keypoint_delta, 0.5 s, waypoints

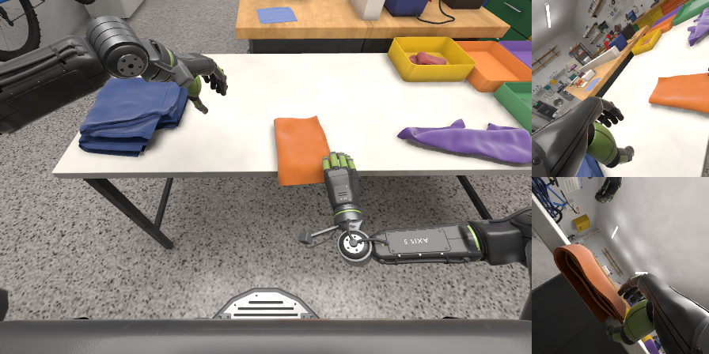R 179 500 365, 17 55 82, -26 -78 57, 57, tips 15 11 125, 21 83 126, 4 84 126, -13 83 122, -28 85 109. L -128 337 462, 12 98 17, -55 21 -81, 50, tips 15 -14 124, 21 -79 125, 4 -80 125, -13 -80 122, -28 -82 109. Base. Head 0 55. Camera 507, 0 82 57, 100 0 0

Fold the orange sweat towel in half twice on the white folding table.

R499499505499496502501502497t500501500i500499500m500498500r500496500l500497500 L500500500497501496502499503t500499500i500500500r500500500l500500500
